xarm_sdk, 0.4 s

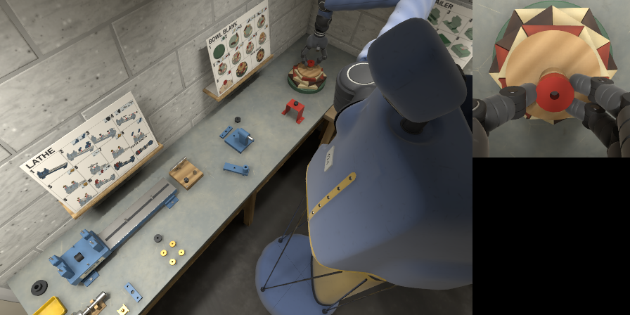R 48 -1007 994, 0 0 -100, 99 -12 1, 32, tips 0 -26 175, 15 29 178, -15 27 177. Base. Camera 370 380 2106, 4 -53 -84, -100 -8 0
arm.set_servo_cartesian([47.7, -1007.2, 993.8, 179.7, 0.2, 83.1])
arm.set_gripper_position(176)
arm.move_thumb(0.0, -25.9, 175.2)
arm.move_index(15.2, 29.3, 178.1)
arm.move_middle(-15.2, 26.9, 177.0)
base.move(0.0, 0.0, 0.0)

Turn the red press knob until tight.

arm.set_servo_cartesian([47.0, -1004.0, 994.1, 180.2, 0.1, 36.7])
arm.set_gripper_position(92)
arm.move_thumb(0.0, -9.9, 169.8)
arm.move_index(15.2, 11.4, 173.1)
arm.move_middle(-15.2, 13.6, 173.6)
